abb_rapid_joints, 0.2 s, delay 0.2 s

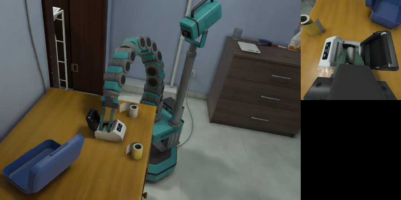R joints -32 1 13 24 -13 14 -17, 568 265 790, 47 48 -74, 71 -70 0, 26. Torso joints 215. Camera 1010 992 1539, -57 -60 -56, -78 61 14
MoveAbsJ [-31.7,0.8,12.5,23.7,-13.5,14.1,-17.3], vmax, fine, tool0;
g_MoveTo 26.0;
Set_torso [215.0];

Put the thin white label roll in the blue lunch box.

g_MoveTo 14.3;
